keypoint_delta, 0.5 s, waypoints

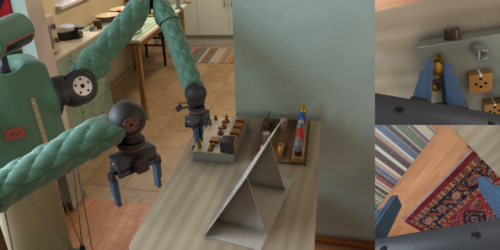R -175 643 944, 0 100 0, 79 0 62, 110. L -20 883 1658, 0 100 0, 65 0 76, 13. Base. Camera 972, -3 44 90, 100 8 0

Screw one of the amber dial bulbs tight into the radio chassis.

R500500500501501500501501500 L500501499506499469493499533 B500500500
